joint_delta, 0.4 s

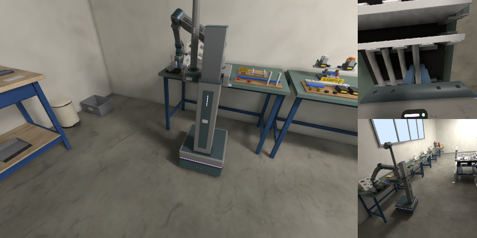R joints -85 59 -43 103 58 44 105, 361 411 50, 0 0 -100, -100 9 0, 15. Torso joints 609. Base. Camera -1295 -133 569, 78 26 -57, 31 -95 0

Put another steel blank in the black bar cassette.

R506510510496507492496485 B500500500
